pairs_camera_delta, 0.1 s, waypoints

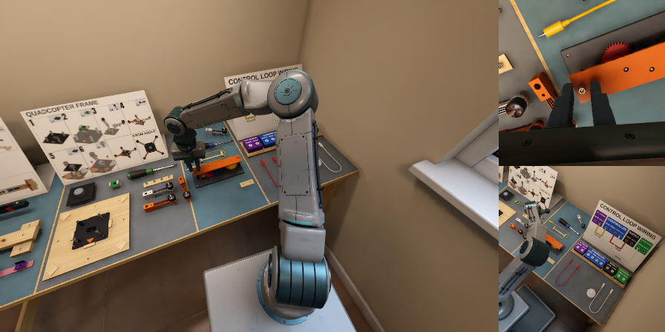R -218 8 748, -1 66 76, 99 -9 9, 19. Base. Camera 643, 0 -66 -75

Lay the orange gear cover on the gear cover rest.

position x=+4 y=-7 z=-6 rotation rx=+0.0 ry=+0.5 rz=+0.5 grip=+39 | base forward=+0 left=+0 turn_left=+0.0
